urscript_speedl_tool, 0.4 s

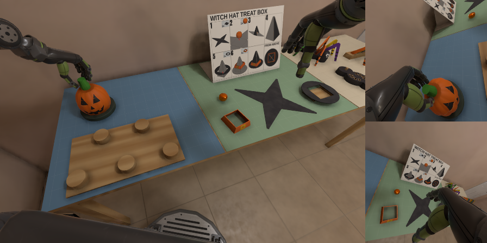R 289 217 376, 0 100 0, 15 0 99, 96, tips 15 -12 123, 21 106 124, 4 106 125, -13 107 122, -28 104 102. L -374 359 474, 0 100 -1, -51 -1 -86, 37, tips 15 -21 124, 21 -73 125, 4 -72 125, -13 -72 122, -28 -74 109. Base. Camera 513, 0 79 62, 100 0 0

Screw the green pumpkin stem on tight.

speedl(in_tool([0.000, 0.000, 0.000, 0.00, 0.00, 0.00]), a=5) # right
rq_move(0) # right
set_thumb([0.000, 0.000, 0.000]) # right
set_index([0.000, 0.000, 0.000]) # right
set_middle([0.000, 0.000, 0.000]) # right
set_ring([0.000, 0.000, 0.000]) # right
set_little([0.000, 0.000, 0.000]) # right
speedl(in_tool([0.000, 0.002, 0.000, 0.01, 0.01, -1.60]), a=5) # left
rq_move(161) # left
set_thumb([0.000, 0.000, 0.000]) # left
set_index([0.000, 0.000, 0.000]) # left
set_middle([0.000, 0.000, 0.000]) # left
set_ring([0.000, 0.000, 0.000]) # left
set_little([0.000, 0.000, 0.000]) # left
set_base([0.000, 0.000, 0.000])
